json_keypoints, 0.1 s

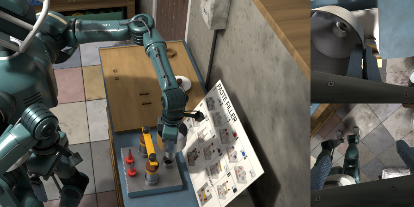R 310 -279 389, 0 0 -100, 0 -100 0, 110. L 527 60 208, 0 0 -100, 14 -99 0, 4. Base. Camera 695 -754 1227, -19 68 -71, 95 30 3
{"right": {"points": [310.0, -279.4, 508.6, 309.9, -214.4, 388.6, 309.9, -344.4, 388.6]}, "left": {"points": [527.0, 59.0, 328.1, 528.8, 47.5, 208.1, 525.3, 71.5, 208.2]}, "base": [0.0, 0.0, 0.000]}

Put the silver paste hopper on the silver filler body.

{"right": {"points": [309.6, -279.5, 508.6, 309.6, -214.4, 388.7, 309.6, -344.4, 388.6]}, "left": {"points": [526.5, 58.1, 323.3, 528.0, 49.2, 203.2, 525.2, 69.0, 203.4]}}
